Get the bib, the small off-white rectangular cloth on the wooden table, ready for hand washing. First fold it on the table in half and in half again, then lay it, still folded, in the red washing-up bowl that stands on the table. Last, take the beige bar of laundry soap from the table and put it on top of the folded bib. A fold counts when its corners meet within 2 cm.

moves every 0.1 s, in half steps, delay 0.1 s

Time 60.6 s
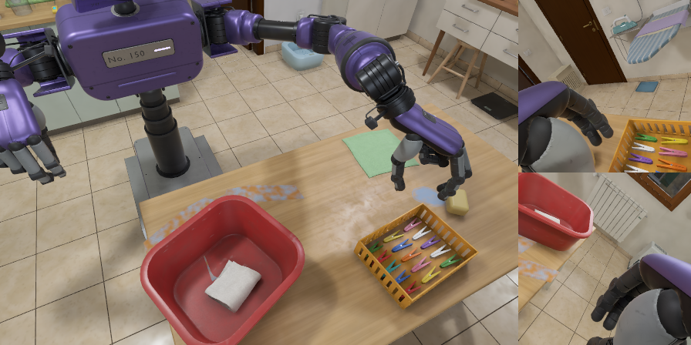C549 R353659398500600499542499409026t526556718i542608719m511608719r483570616l463568605e220621423 L613669387509597479406516531080t526471718i541365720m511365719r483429616l463432604e559628535

L594526539495498502500e505528503
L593534538494498499500e505530498
L588544538496496500500e501534494
L587538536494496499500e498530486
L587542540496496500500e494534479
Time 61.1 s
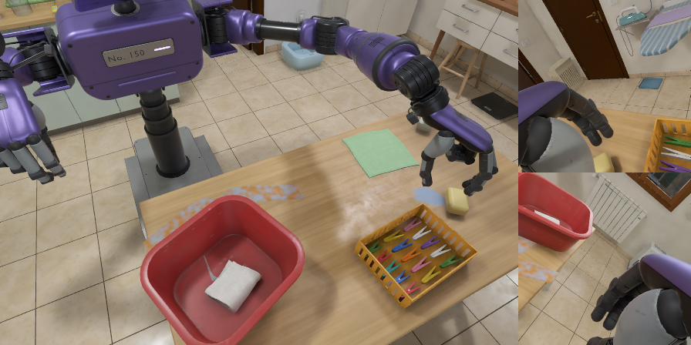C549 R353659398500600499542499409026t526556718i542608719m511608719r483570616l463568605e220620423 L638678397505597477405512530080t526471718i541365720m511365719r483429616l463432604e563632542

L582536533494496499500e491528478
L549522524
L512504508
hold
hold
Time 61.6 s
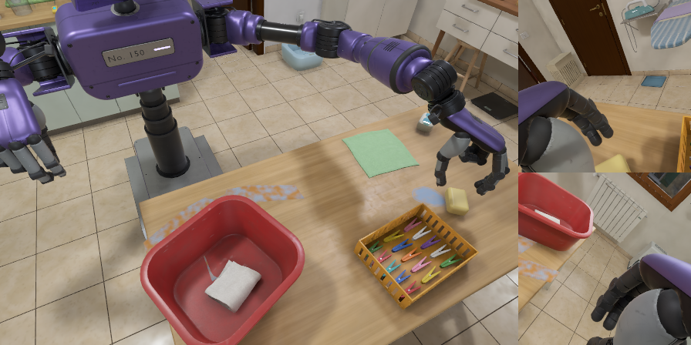C549 R352659398500600499542499409026t526556718i542608719m511608719r483570616l463568605e220620423 L653685402504597474405511529080t526471718i541365720m511364719r483429616l463432604e565637544

L532516516500498500500
L562528528498498504500
L558530528
L531518518496498500500
L511502510
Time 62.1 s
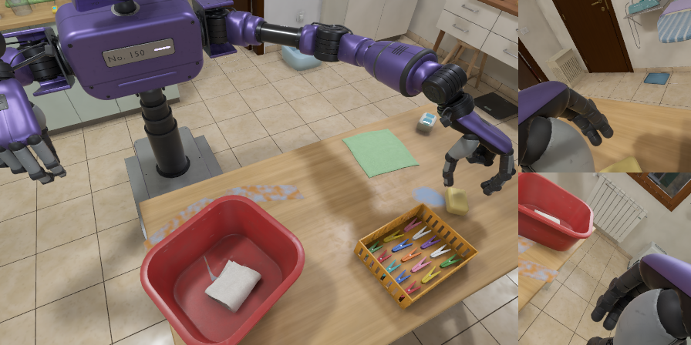C549 R353659398500600499542499409026t526556718i542608719m511608719r483570616l463568605e220621423 L663691406502597475405509528080t526471718i541365720m511364719r483429616l463432604e564639541

hold
hold
hold
hold
hold
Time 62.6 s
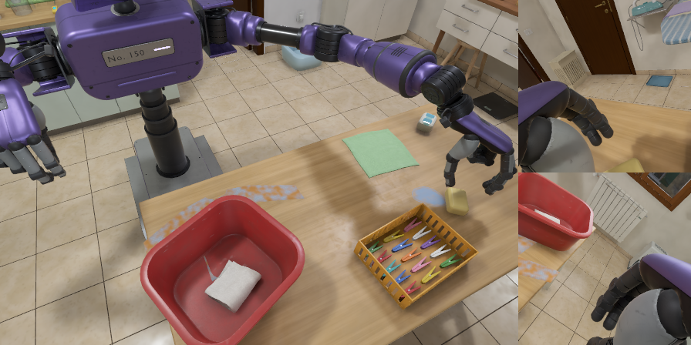C549 R352659398500600499542499409026t526556718i542608719m511608719r483570616l463568605e220620423 L664691406504596474404511527080t526471718i541365720m511365719r483429616l463432604e564640542

L496494503
hold
hold
L496496505
hold
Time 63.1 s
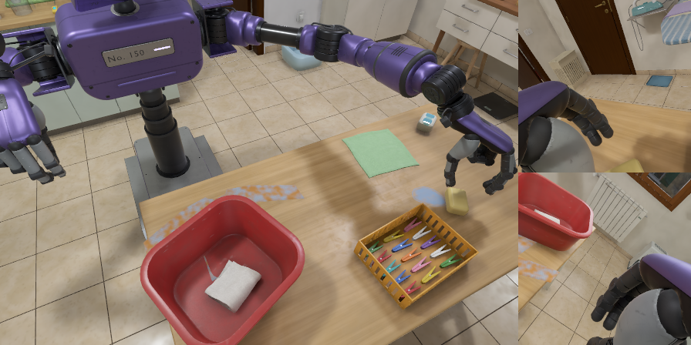C549 R352659398500600499542499409026t526556718i542608719m511608719r483570616l463568605e220620423 L664691406504596474404511527080t526471718i541365720m511365719r483429616l463432604e564639542

hold
L496512505
L496528505
L497544505499500502500
L497550505
